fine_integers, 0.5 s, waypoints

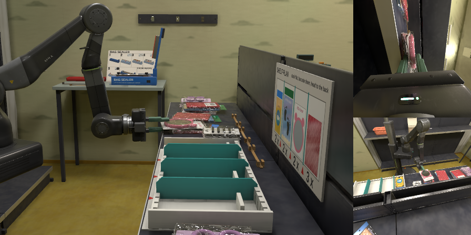R 399 -485 20, 51 -86 0, 0 0 100, 22. Base. Camera -819 -1061 342, 89 39 -22, 40 -92 0
39939,-48527,2029,15263,4202,4255,2216,0,0,0

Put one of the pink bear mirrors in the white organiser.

39912,-48541,2022,15404,4241,4219,1416,13,-15,0
